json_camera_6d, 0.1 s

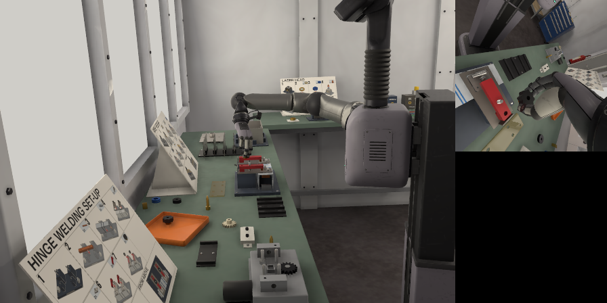R 67 6 1556, -7 95 30, 22 30 -93, 24, tips 12 20 104, 19 57 106, 4 56 105, -9 36 47. Base. Camera 1403, -5 -97 -25
{"arm": {"position": [0.067, 0.006, 1.556], "rotation": [0.973, -0.004, 0.230, 0.220, 0.304, -0.927], "gripper": 0.024, "thumb": [0.012, 0.020, 0.104], "index": [0.019, 0.057, 0.106], "middle": [0.004, 0.056, 0.105], "ring": [-0.009, 0.036, 0.047]}, "base": [0.000, 0.000, 0.000]}

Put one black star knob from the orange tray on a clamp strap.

{"arm": {"position": [0.083, 0.010, 1.584], "rotation": [0.961, -0.111, 0.252, 0.271, 0.226, -0.936], "gripper": 0.010, "thumb": [0.017, 0.056, 0.088], "index": [0.017, 0.037, 0.098], "middle": [0.004, 0.040, 0.098], "ring": [-0.009, 0.036, 0.047]}, "base": [0.000, 0.000, 0.000]}
